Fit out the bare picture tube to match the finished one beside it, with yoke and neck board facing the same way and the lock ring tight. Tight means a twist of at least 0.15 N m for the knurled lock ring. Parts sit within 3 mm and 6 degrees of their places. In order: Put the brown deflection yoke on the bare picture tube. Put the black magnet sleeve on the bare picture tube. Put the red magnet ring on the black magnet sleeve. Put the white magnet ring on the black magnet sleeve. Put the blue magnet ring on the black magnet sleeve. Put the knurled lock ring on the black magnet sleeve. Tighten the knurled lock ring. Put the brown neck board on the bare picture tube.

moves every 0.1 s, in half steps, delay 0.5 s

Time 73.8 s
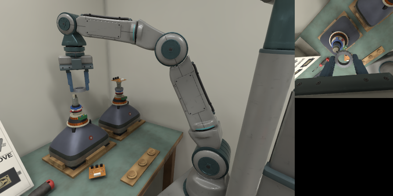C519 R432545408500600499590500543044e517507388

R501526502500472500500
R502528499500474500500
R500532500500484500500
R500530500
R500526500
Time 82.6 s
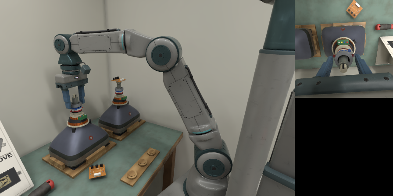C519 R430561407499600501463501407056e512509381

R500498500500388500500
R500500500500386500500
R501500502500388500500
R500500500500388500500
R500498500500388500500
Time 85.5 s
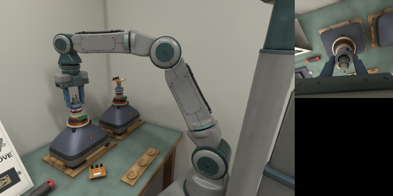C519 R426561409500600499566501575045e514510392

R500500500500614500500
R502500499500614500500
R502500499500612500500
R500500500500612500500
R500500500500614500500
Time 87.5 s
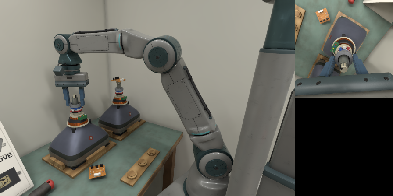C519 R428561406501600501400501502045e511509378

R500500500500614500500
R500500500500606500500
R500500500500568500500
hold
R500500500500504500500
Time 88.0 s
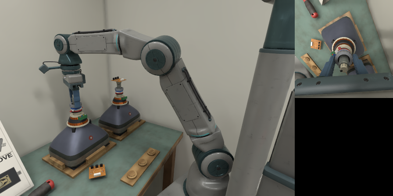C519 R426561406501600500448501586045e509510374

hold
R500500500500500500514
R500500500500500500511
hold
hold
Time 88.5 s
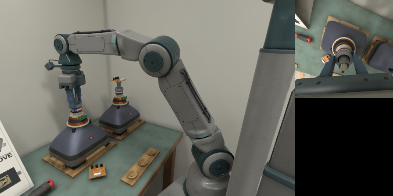C519 R426561407501600499507501600045e508510372

R502500499500492500500
R502500499500454500500
R501500502500414500500
R500500503500392500500
R498500501500388500500e504498509
R500500500500388500500
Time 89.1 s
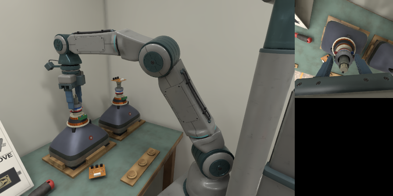C519 R426561407501600499507501600056e508510372

R500500500500388500500
R501500502500388500500
R500498500500386500500
R502498499500386500500
R500500500500388500500
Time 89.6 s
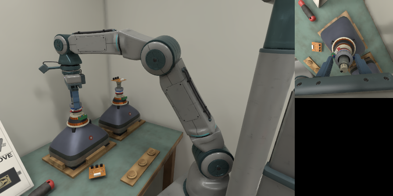C519 R426561406501600500440501580056e509509374

R500500500499388498500
R500500500499388498500
R500500500500388500500
R502500499500386500500
R501500502500386500500
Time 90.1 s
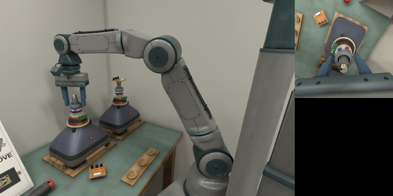C519 R428561406501600501400501492056e511509378

R501500502500388500500
R500500500500388500500
R499500498500388500500
R500500500500386500500
R501498502500386500500
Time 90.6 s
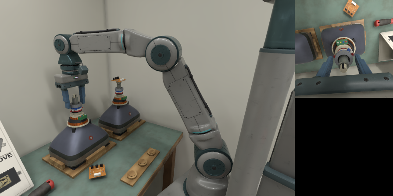C519 R430561407500600501454501411056e512509381

R500498500500388500500e502502506
R500500500500388500500
R502502499500388500500
R501500502500388500500
R500500500500388500500
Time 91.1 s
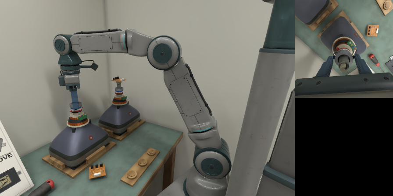C519 R430561409499600500551501414056e513509385

R500500500500386500500
R501500502500386500500
R500500500500394500500
R500500500500432500500
hold
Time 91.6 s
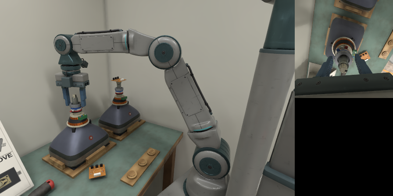C519 R428561410499600499600501496056e514509388

hold
R500500500500500500496
hold
hold
R500500500500500500496
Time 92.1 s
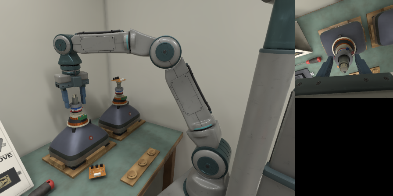C519 R426561409500600499565501576056e514509391

hold
R500500500500500500496
hold
R500500500500502500496
hold
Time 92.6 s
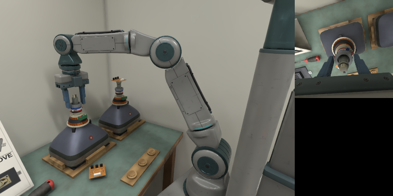C519 R426561409500600499564501577052e514510391

R500500500500500500496
hold
hold
R500500500500544500500
R500500500500588500500
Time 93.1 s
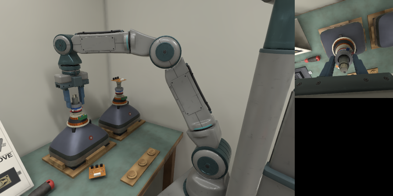C519 R426561409500600499564501577044e514510391

R500500500500610500500
R500500500500612500500
R500500500500614500500
R501500502500612500500
R501500502500612500500
R501500502500612500500
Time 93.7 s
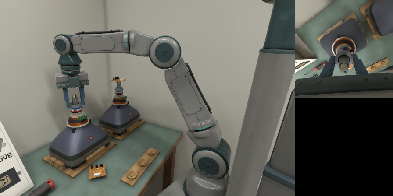C519 R427561409500600499589501546044e514509390

R501500502502612499500
R501500502502612499500
R503500500500612500500
R503500500500612500500
R502500499500612500500
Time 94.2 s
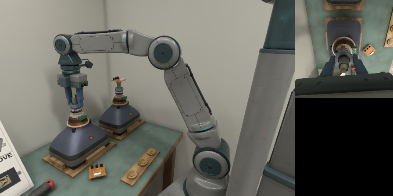C519 R429561410499600499586501450044e513509387

R502500499500612500500
R502500499500612500500
R502500499499612498500e491502480
R502500499499612498500
R502500499500612500500
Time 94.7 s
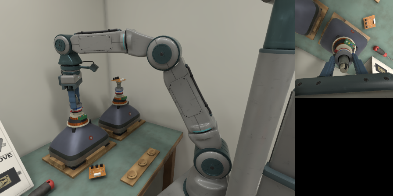C519 R430561408499600501504501400044e513509384

R502500499500612500500
R502500499500606500500
R502500499500568500500
R502500499499528498500
hold
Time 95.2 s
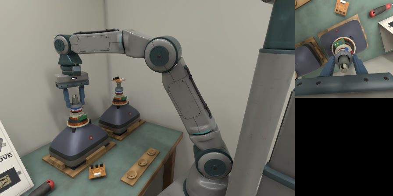C519 R429562406500600501418501443044e511509379

hold
R502498499500528500500
R502498499500556500500
R502500499500570500500
R502500499500572500500
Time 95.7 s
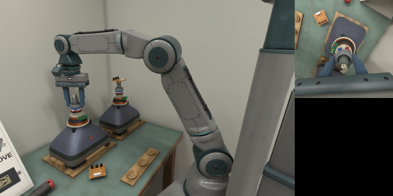C519 R428562406501600501400501500044e511509377

R502500499500572500500
R502500499499568498500
R502498499499544498500
hold
R500498500500502500500
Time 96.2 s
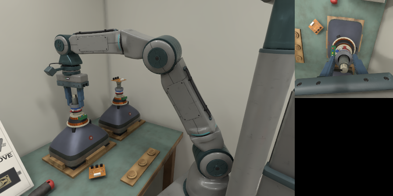C519 R428562406501600500407500538044e510509376

hold
R500498500500504500500
R502498499500524500500
R500498500500546500500
R500498500500556500500
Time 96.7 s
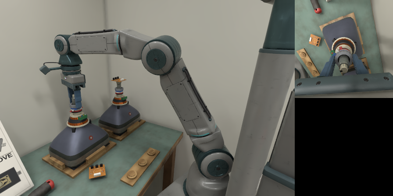C519 R427562406501600500429501570044e510509375

R500498500500558500500
R500498500500560500500
R500500500500560500500
R500500500500560500500
R500500500500554500500
R500500500500536500500
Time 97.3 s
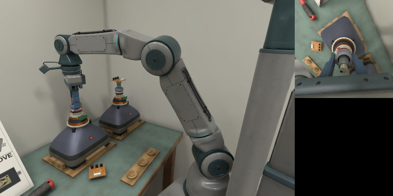C519 R426562406501600500450501587044e509510374

hold
hold
hold
R500500500500500500515
R500500500500500500512
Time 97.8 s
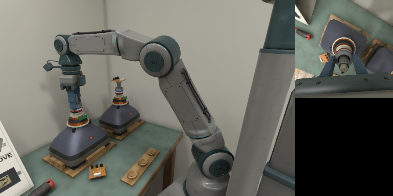C519 R426562407501600499500501600044e508510372

hold
hold
R500498500500474500500
R500498500500432500500
R500500500500400500500
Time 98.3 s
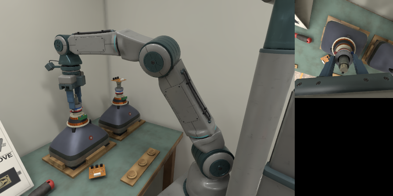C519 R426562407501600499507501600058e508510371

R501500502500388500500
R502500499500386500500
R500500500500386500500
R500500500500386500500
R501500502500386500500
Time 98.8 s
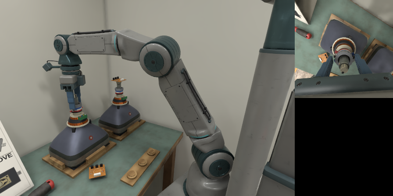C519 R426561407501600499486501599056e508510372

R503500500500386500500
R500500500500386500500
R500500500499386498500
R500498500500386500500e500502507
R500500500500386500500
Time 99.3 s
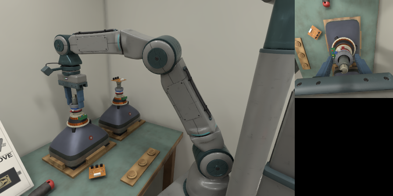C519 R427562406501600501408501540056e510509376

R500500497500386500500
R501500502500386500500
R501500502500386500500
R500500500500386500500
R500500500500386500500
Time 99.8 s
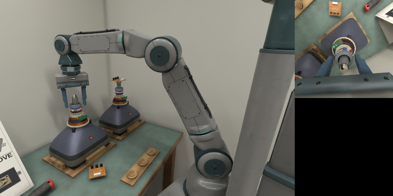C519 R430562406500600501418501443056e511509380

R500500500500386500500
R500498500500386500500
R500500500500410500500
R500500500500454500500
R500500500
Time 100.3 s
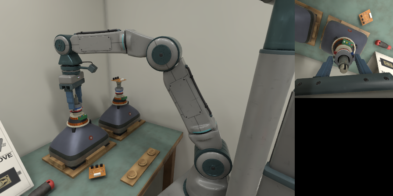C519 R430562408499600501506501400056e512509383

hold
R501500502501500502496
hold
R500498500500500500500
R500500500500500500496
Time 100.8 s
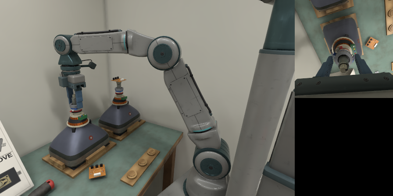C519 R429562409499600500577500436056e513509386

hold
R500500500500500500496
hold
R500500500500500500496
hold
